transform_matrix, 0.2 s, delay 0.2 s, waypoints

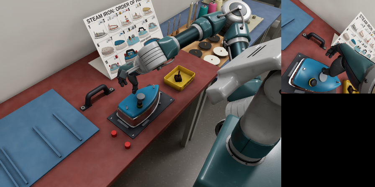R 478 -156 124, 0 0 -100, 97 -23 0, 44, tips 15 17 125, 24 76 125, 7 76 125, -10 40 66, -22 39 59. Base. Camera 113 308 707, 38 -57 -72, -83 -56 0
matrix: 0.231 0.973 -0.003 0.478 0.973 -0.231 0.000 -0.156 -0.001 -0.003 -1.000 0.124; gripper: 0.044; thumb: 0.015 0.017 0.125; index: 0.024 0.076 0.125; middle: 0.007 0.076 0.125; ring: -0.010 0.040 0.066; little: -0.022 0.039 0.059
base: 0.000 0.000 0.000

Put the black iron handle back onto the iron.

matrix: 0.244 0.970 -0.002 0.548 0.970 -0.245 -0.007 -0.133 -0.007 0.000 -1.000 0.124; middle: 0.006 0.076 0.125; ring: -0.010 0.041 0.066; little: -0.021 0.039 0.059
